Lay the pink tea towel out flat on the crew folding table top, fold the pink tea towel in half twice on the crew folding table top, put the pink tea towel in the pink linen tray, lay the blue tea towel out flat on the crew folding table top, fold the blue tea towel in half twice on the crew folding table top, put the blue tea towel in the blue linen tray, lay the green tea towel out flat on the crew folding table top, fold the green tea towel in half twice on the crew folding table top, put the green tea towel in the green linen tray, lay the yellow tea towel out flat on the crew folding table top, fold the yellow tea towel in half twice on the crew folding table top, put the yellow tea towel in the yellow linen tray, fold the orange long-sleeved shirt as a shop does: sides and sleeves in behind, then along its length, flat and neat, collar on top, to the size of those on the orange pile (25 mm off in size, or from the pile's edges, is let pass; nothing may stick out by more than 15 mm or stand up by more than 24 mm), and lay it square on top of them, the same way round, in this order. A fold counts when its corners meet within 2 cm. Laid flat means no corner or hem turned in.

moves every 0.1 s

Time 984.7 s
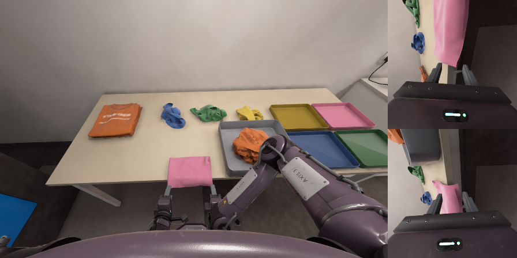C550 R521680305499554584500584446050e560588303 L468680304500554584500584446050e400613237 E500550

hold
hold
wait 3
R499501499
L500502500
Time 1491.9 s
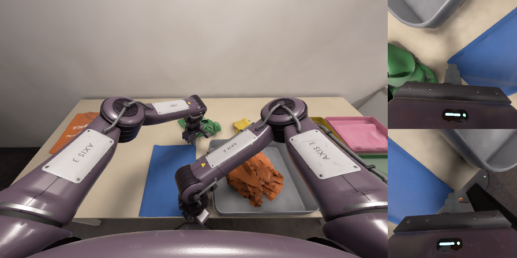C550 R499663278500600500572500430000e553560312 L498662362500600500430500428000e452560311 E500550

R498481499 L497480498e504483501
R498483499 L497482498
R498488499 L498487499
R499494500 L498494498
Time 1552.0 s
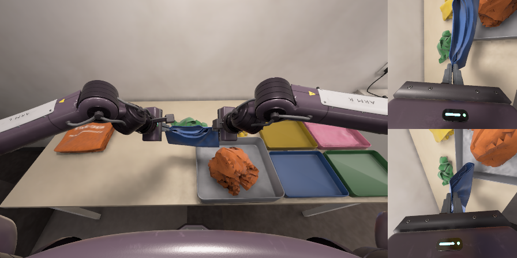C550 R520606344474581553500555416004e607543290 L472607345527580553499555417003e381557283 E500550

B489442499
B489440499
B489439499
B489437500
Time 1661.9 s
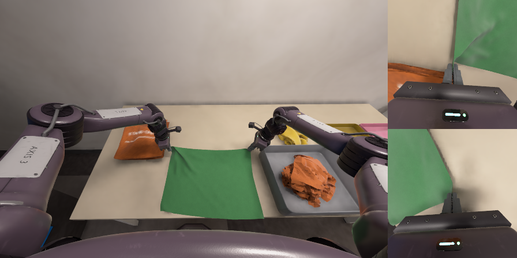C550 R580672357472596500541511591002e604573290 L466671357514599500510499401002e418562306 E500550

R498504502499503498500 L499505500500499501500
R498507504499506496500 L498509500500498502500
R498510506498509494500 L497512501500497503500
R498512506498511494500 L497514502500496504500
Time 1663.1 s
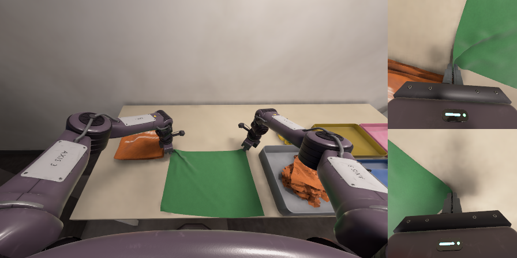C550 R578684365494600500569504572002e585580300 L465684360501600500525500403002e432571308 E500550

R500504500501502498500 L499505499500498501500
hold
hold
hold
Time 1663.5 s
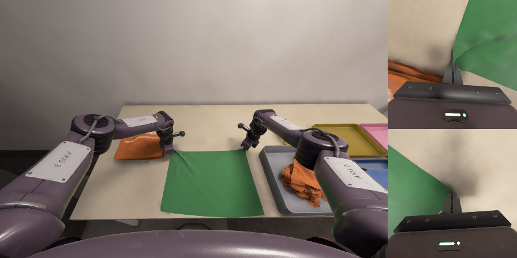C550 R578685365496600501570502571002e585580300 L465685360500600500527500404002e433572308 E500550

hold
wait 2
R499500497
hold
hold
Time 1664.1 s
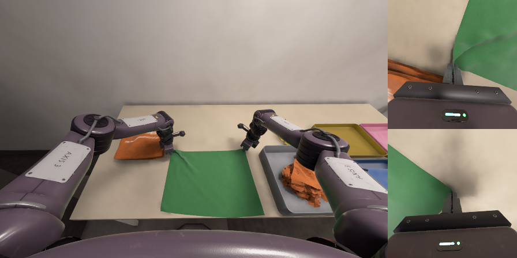C550 R578685365496600501570502571002e585580299 L465685360500600500526500404002e433572307 E500550

L499500499
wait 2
R500500498 L499500499
L497501499
R500501499 L496502500
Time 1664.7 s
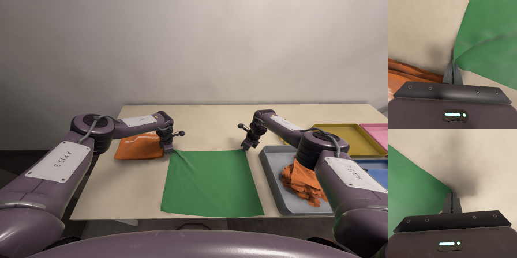C550 R578685365496600501570502571002e585580299 L464685360500600500527500404002e432572307 E500550

R500502499500500500515 L495504500500500500514
R500502499500500500507 L496503500500500500507
R500502499500501500515 L497502500500500500515
L498501500
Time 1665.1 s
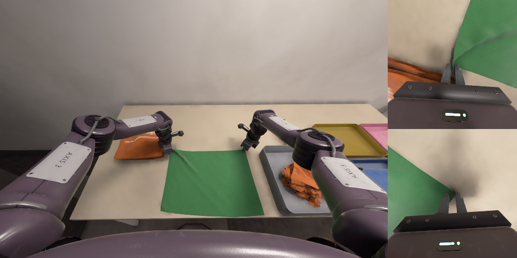C550 R579686365496600500571503571008e583581300 L462686361500600500526500404014e433573307 E500550

R500500499 L498501499
L499501499
hold
hold
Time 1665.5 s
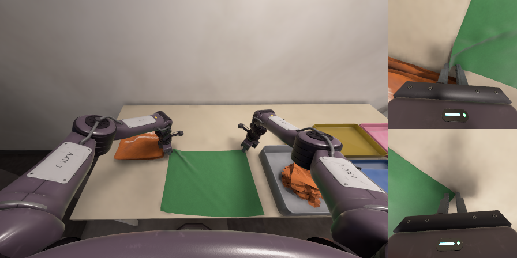C550 R579686366496600500571503570017e582581300 L462686361500600500526500404017e433573307 E500550

R499500498500500499510 L499500499500500500509
R500500498 L499500500
R501499499 L499501502
R503500502 L499501504
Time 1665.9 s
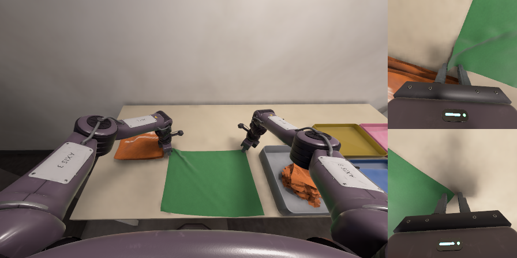C550 R579686366497600500571502570027e582581301 L462686362500600500526500404026e434573307 E500550

R505500503 L498500506
R505501503e472501508 L498500508
R506499504e474500507 L498500508
R505494505 L499497507
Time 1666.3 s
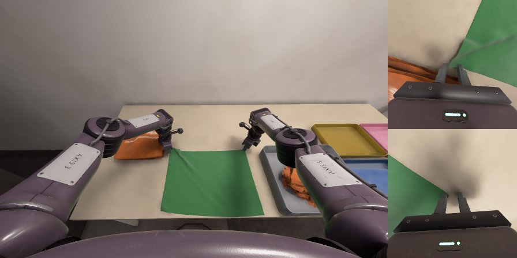C550 R582686369497600500571502571027e571582303 L461686366500600500526500404026e439575307 E500550

R505490502 L498492506
R503486499e513487503 L499486504
R501481498e527480502 L500480501
R500477498e528478500 L500478500
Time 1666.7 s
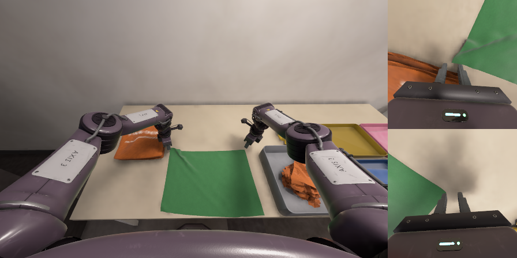C550 R583680371497600500571502570027e577577304 L461679368500600500526500404026e438571308 E500550

R500476497 L499478499
R500476497 L498479499
R500479497 L499480499
R500486498 L500486500
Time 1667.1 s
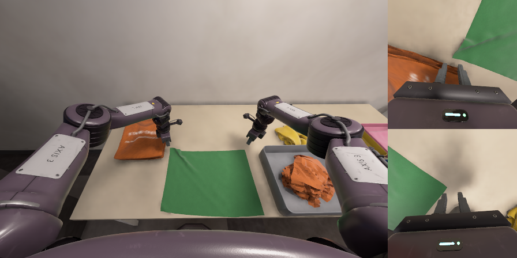C550 R584670371497600501571502571027e587569303 L461670369500600500526500404026e433565309 E500550

R500492498 L499492499
R500497498
R499499498
hold
hold
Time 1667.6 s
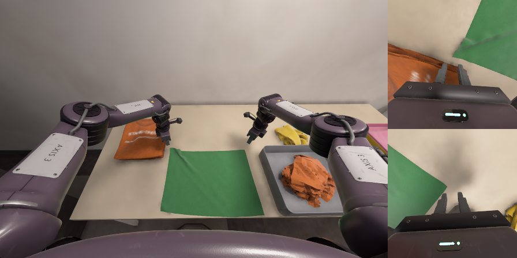C550 R584669371497600500571502570027e588568303 L461669369500600500526500404026e432564309 E500550

hold
hold
R497499495 L502500496500502500500
R493497492500500500505 L504500493500505500493
R488494487 L509500488501510500500
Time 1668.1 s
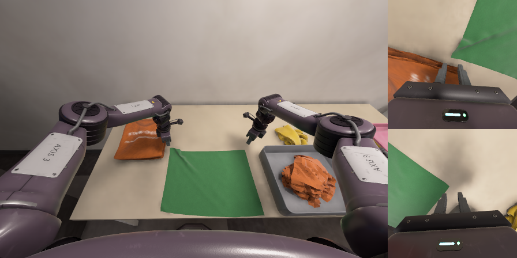C550 R582668369497600500571502570027e590567301 L463669367500600500521500402026e432563309 E500550

R484491483500500499504 L514501484501514500488
R481489480 L517502482500516500500e504492502
R480489479 L518502481500517500494
R479490478500500499500 L519502481500517500500
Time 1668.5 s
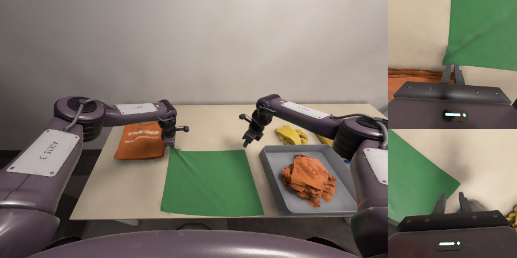C550 R574663361498600500571501570031e598564297 L471669360500600500496500400007e431560310 E500550

R478490478500500499503 L518502481500517500500
R478490479 L517502481500517500500
R478490480500500499500 L517502480500517500492
R478492480 L516504482500515500500
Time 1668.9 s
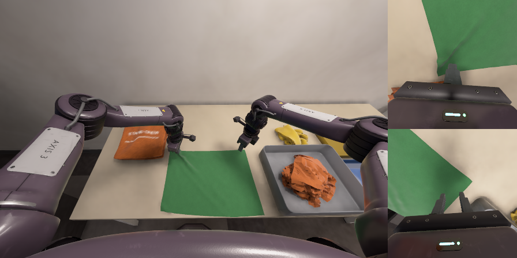C550 R564658352499600501571500571035e603562295 L478670352500600500471500404000e432558310 E500550

R477494480 L514505484500513500500
R478497480 L513506487500511500500
R478499481 L513507488500510500500
R478500482 L512507488500509500500
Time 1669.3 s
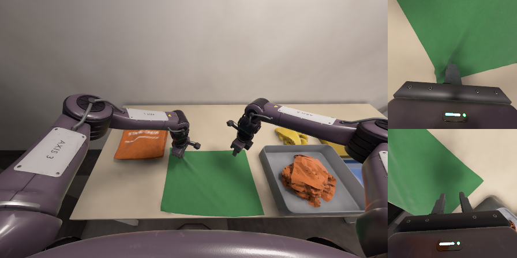C550 R556657345500600501571500570035e603563294 L484672347500600500457500410000e435559311 E500550

R478500482 L511508488500508500500
R478501482 L512508488500508500500
R478501482 L512508488500509500500
R478501482 L512507488500509499500
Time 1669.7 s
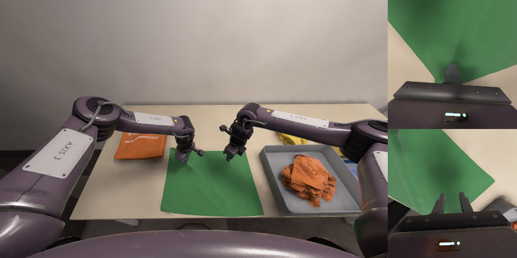C550 R545657336500600501571500570035e602564295 L490675342500600500444500417000e439561311 E500550

R478500482e491496508 L512507488500509499500
R479500482e490491509 L512508489500509500500e513500500
R479500482 L512508489500508500500
R481500483 L510508490501507500500
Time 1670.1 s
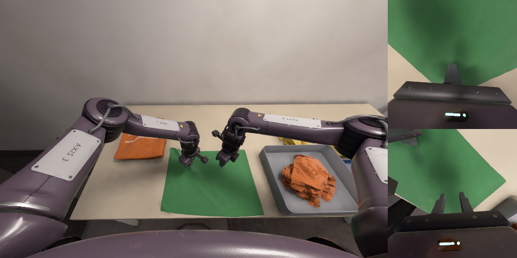C550 R536657329500600501571500571035e599563298 L496679337500600500434500425000e444562311 E500550

R483500485e489496508 L507510491501507500500
R489499491e491491507 L503511495
R494500496e494492505 L500511499500502500500
L498511503
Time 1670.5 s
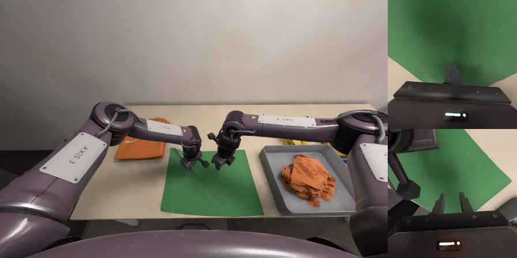C550 R532657326500600501571500571035e596561300 L497683336500600501430500429000e447565310 E500550

R500501498 L496511505e500510498
L492507509e496510498
L488505512
L485503516
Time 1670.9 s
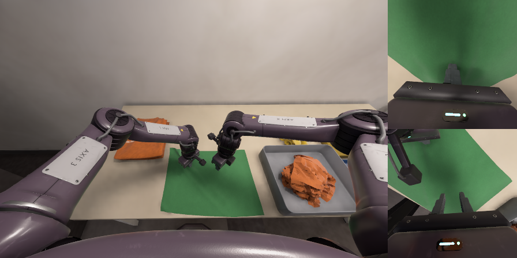C550 R532657326499600501571500571035e596561300 L494686340500600500430500429000e446569310 E500550

L485501518
L485500519
L485500519
L485500517
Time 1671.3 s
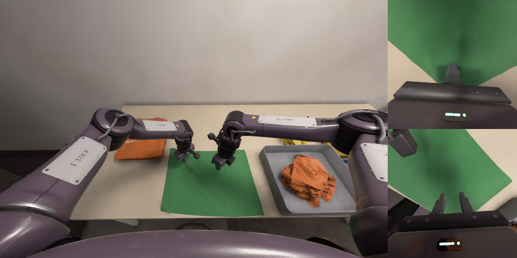C550 R532657326499600501571500571035e596561300 L487686349500600500430500429000e445569309 E500550

L486501516e499506499
L485501515e499507498
L484501514e499506498
L484500515e500506498
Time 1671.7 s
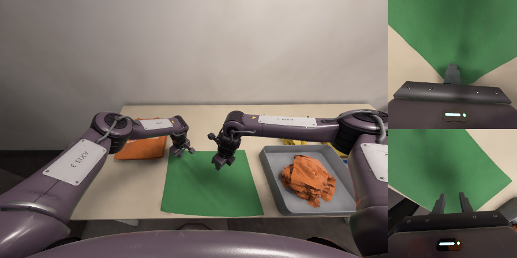C550 R532657326499600501571500571035e596561300 L480687356500600500430500429000e444572309 E500550

L485501513
L486500513
L487501511
L488501508
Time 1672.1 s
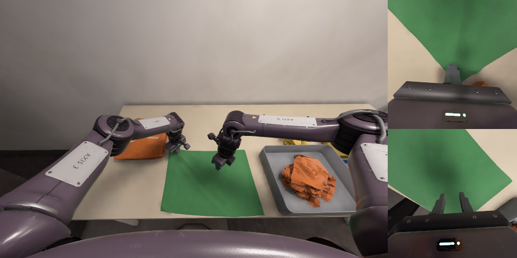C550 R532657326499600501571500571035e596561300 L474687362500600500430500429000e445573308 E500550

L489500505
L490499503
L491496503
L493489502
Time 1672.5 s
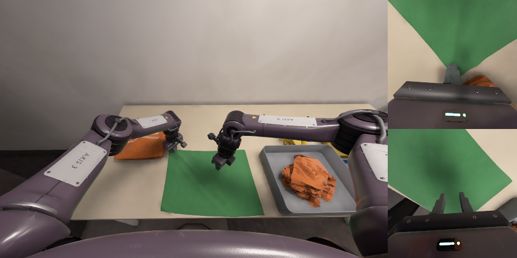C550 R532657326499600501571500571035e596561300 L470685364500600500430500429000e444573308 E500550

L495482500
L496479500
L497481500
L498486500
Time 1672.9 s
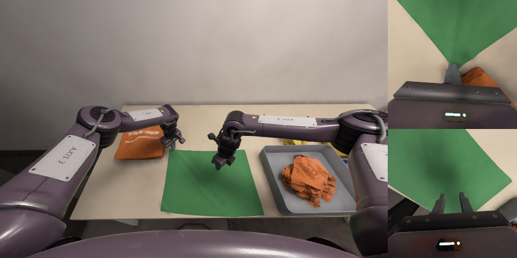C550 R532657326499600501571500571035e596561300 L469677365500600501430501429000e438567310 E500550

L499491500
L499496499
hold
hold
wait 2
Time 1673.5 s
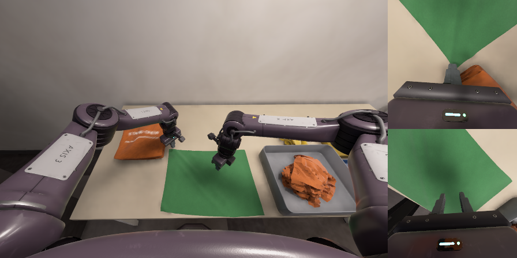C550 R532657326500600501571500571035e596561300 L469675365500600500430500429000e437565310 E500550

hold
R500501500
hold
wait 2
R496500497 L500499498500502500500
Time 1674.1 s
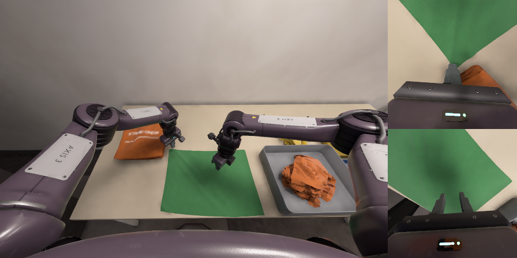C550 R532657326499600501571500571035e596561300 L469675365500600500430500429000e437565310 E500550

R492500494 L500498498500505500514
R486500490 L499495499500510500507
R480500486 L500493498500514500508
R476499484500499500500e481494511 L500492498500517500500
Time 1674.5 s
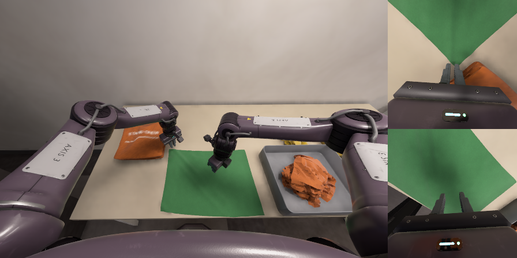C550 R527656322499600501571500571035e592562302 L469673365500600500420500439014e437563310 E500550

R476500483e478491512 L500492499500518500496
R475499483 L499492499500518500500
R475499483 L500492498500517500503e499495501
R475499483e477498509 L499492498500517500500e498495500
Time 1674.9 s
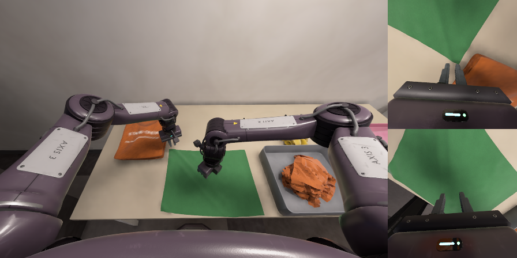C550 R516656315500600500570500571035e584561306 L469669365500600500407500463013e436559311 E500550

R475499483e474491510 L499492498500518500503e498494500
R475499483e474492509 L500491498500518500500e500493501
R475499483 L500491498500518500503e500493501
R475499483 L500490498500518500500e499492500
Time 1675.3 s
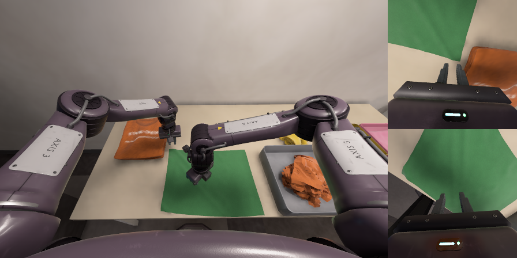C550 R505655308500600501570500571035e573559310 L469665365500600500401500490019e434556311 E500550

R476499483e474498505 L501491498500517500503e500494500
R475499483500499500500e473496504 L500491498500517500500
R475499483e471494503 L500491498500518500503
R475500482e472496502 L500491498500518500500e500494500
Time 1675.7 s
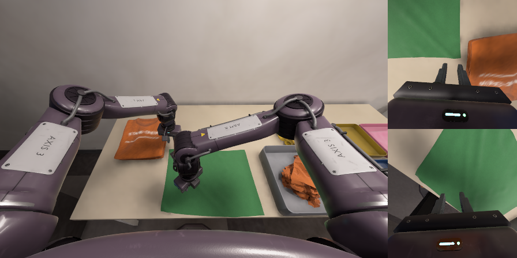C550 R494655301500600500570500572035e561558311 L469661364500600500401500517025e433553311 E500550

R476499483e473498501 L501492498500518500503e500497500
R476499483e472491500 L500492499500517500500e500495500
R477499484e472489499 L500491499500517500503
R476499484 L500491498500518500500e500493501
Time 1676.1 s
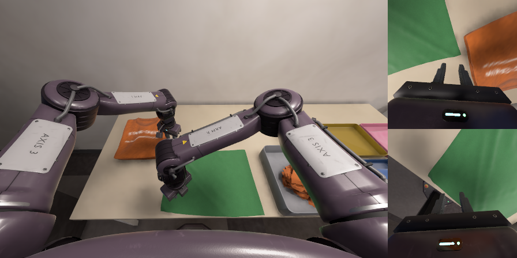C550 R483653294500600500570500572035e548555311 L469657364500600500409500542031e432550311 E500550

R475499483 L501493497500518500503e499497500
R476500483 L501493498500517500500e501495500
R479500484 L501493499500515500500e502494500
R485499489 L501493500500511500500
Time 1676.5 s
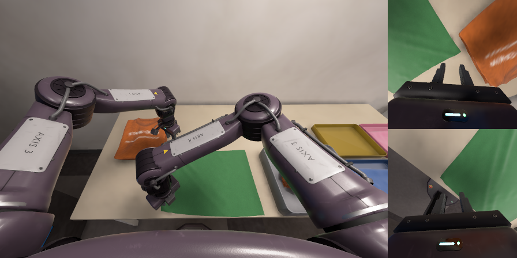C550 R473653287500600500570500572035e537557309 L470653364501600500423500564034e431548311 E500550

R491500493 L500497498500507500500
R496500496
hold
hold
hold
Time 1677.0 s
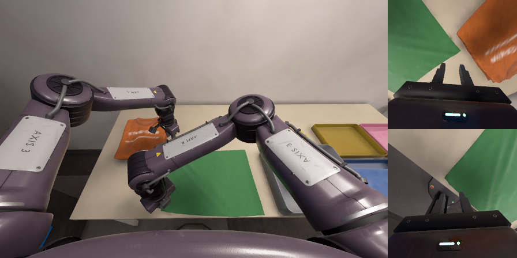C550 R470653285500600500570500572035e534557308 L469652364501600500428501569034e431546310 E500550

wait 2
R502501499 L502500498
hold
L502500499
hold
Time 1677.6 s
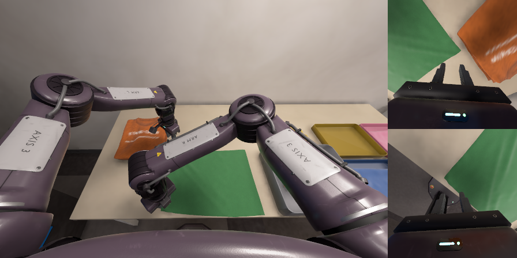C550 R470653286500600500570500572035e534557308 L470652364501600500427501569034e431546311 E500550

hold
B500501500
B502507501
B504516501
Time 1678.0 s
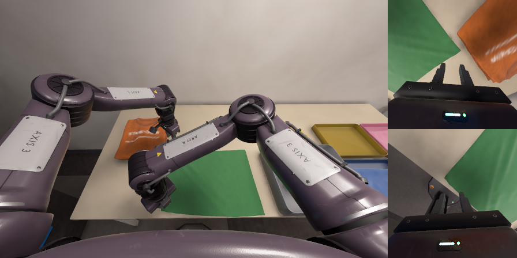C550 R470653286499600500570500572035e533557308 L469652364500600500428500569034e430547311 E500550

B504520501
B503514501
hold
hold
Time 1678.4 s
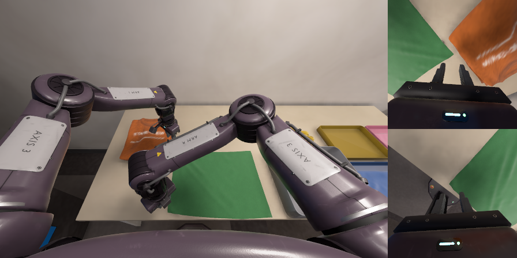C550 R472653285500600500570500572035e537557308 L471653364501600500427501569034e434547310 E500550

hold
hold
R498501500
L496501499500500500500
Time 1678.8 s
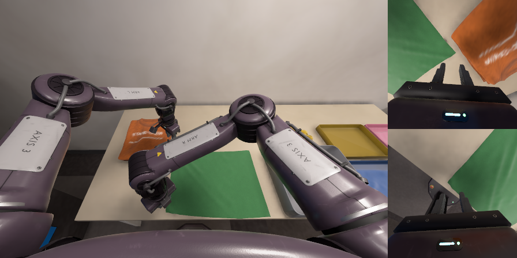C550 R470653286499600500570500572035e533557308 L469652364500600500428500569034e430547311 E500550

hold
hold
hold
hold
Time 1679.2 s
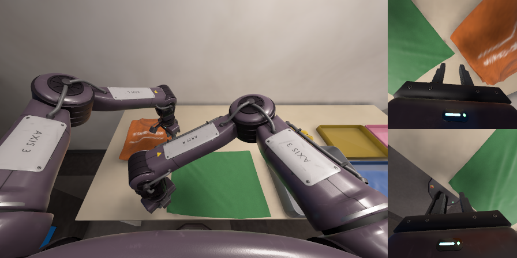C550 R471653286500600500570500572035e534557308 L470652364500600500428500569034e431546311 E500550

R501503499 L500503499
R500510499e501507501 L500510499e502509500
R500518499e501516501 L500518499e502518500
R501524499e502522501 L501523498e502523500
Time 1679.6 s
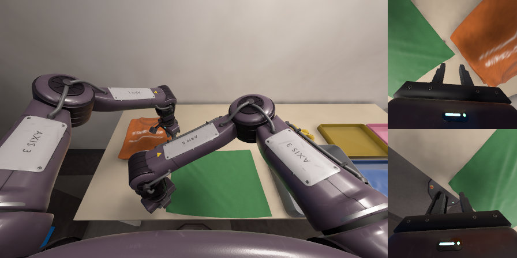C550 R470653286500600500570500572035e534557308 L470652364500600500428500569034e431547311 E500550

R501527500e501523500 L501526499e503524500
R501528499e501523500 L501527499e503525501
R501522499e501519500 L501522499e503520500
R501520499e502518501 L501519498e502519500
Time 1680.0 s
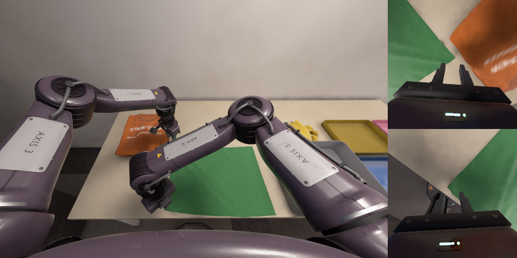C550 R470654286500600500570500572035e534558308 L470654364500600500428500569034e432547311 E500550

R501516499e502517501 L501516498e501518500
R501509499e502510501 L500509499e501511500
hold
hold
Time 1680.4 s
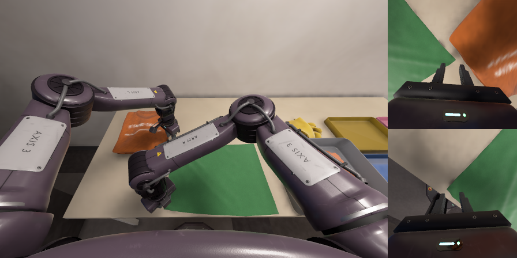C550 R470653286500600500570500572035e534558308 L470652364500600500428500569034e431547311 E500550

hold
hold
R500504499 L501504499
R500508498500500500504 L501508499
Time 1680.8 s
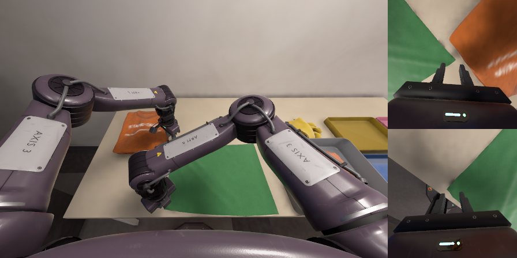C550 R470653286500600500570500572035e534558308 L470653364500600500428500569034e431547311 E500550

R500514496 L501514499
R500520495499500501500 L501519500501500501500
R501522495 L500522500
R501521495499500501497 L500522500501500501500e506519500
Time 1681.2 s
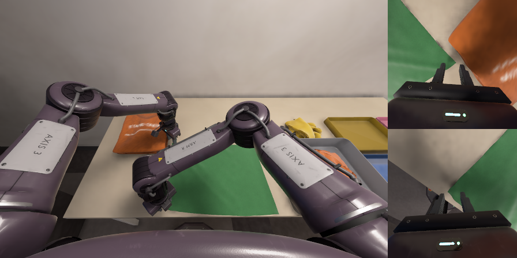C550 R470661284499600499570501572039e533562307 L470660364500600500428499569034e434552311 E500550

R500518495 L500519499e505518500
R500515497 L501516499e506512500
R500513499 L500515499e507509500
R501510499e503508499 L500510499e505506500
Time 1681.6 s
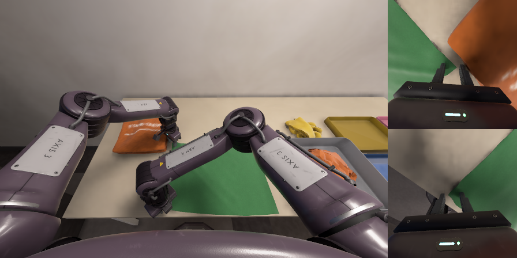C550 R470667283499600499570502572036e532566306 L470667365499600501428499569034e436558311 E500550

R501507499e505509499 L500505499e504503500
R501506499e505509500 L500505499e503503500
Re504506500
hold
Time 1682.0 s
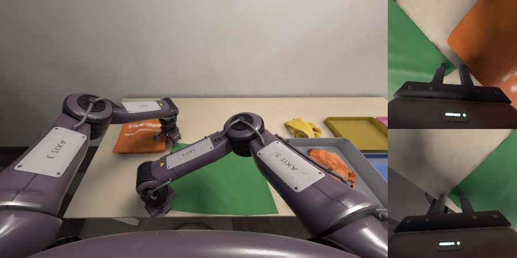C550 R470668284499600500570501572036e533570307 L470668365499600501428499569034e436559312 E500550

L500505499
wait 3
R501507498
hold
R501508498
R501509498
hold
